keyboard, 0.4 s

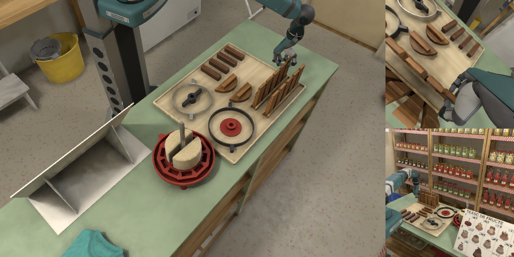R 398 899 925, 37 85 -37, -66 52 54, 9, tips 18 29 106, 18 64 107, 6 43 71. Base. Camera 992, 0 83 56, 100 0 0

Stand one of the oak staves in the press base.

> r2 w1 x9 middle 0 0 -3
